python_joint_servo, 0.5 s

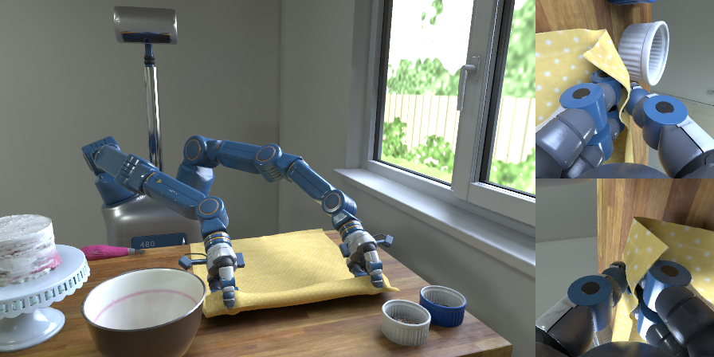R joints -17 94 36 29 -115 41 -108, 768 141 56, 85 2 -53, -52 -6 -85, 0, tips 0 -4 116, 18 9 120, -18 8 120. L joints 36 73 33 32 -17 20 137, 777 468 56, 85 2 -53, 53 -4 85, 0, tips 0 6 116, 16 -8 120, -17 -8 120. Torso joints 200. Camera 1453 34 469, -94 26 -23, 26 96 1
right.servo_j([-0.305, 1.635, 0.630, 0.514, -2.012, 0.718, -1.891])
right.gripper.move(0.000)
right.move_thumb(0.000, -0.004, 0.116)
right.move_index(0.018, 0.009, 0.120)
right.move_middle(-0.018, 0.008, 0.120)
left.servo_j([0.626, 1.282, 0.582, 0.553, -0.305, 0.348, 2.394])
left.gripper.move(0.000)
left.move_thumb(0.000, 0.006, 0.116)
left.move_index(0.016, -0.008, 0.120)
left.move_middle(-0.017, -0.008, 0.120)
torso.move(0.200)

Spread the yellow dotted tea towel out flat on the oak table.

right.servo_j([-0.305, 1.637, 0.630, 0.506, -2.012, 0.714, -1.895])
right.gripper.move(0.023)
right.move_thumb(0.000, -0.023, 0.116)
right.move_index(0.015, 0.024, 0.119)
right.move_middle(-0.015, 0.023, 0.118)
left.servo_j([0.625, 1.283, 0.583, 0.547, -0.305, 0.352, 2.394])
left.gripper.move(0.024)
left.move_thumb(0.000, 0.023, 0.116)
left.move_index(0.015, -0.022, 0.118)
left.move_middle(-0.015, -0.023, 0.118)
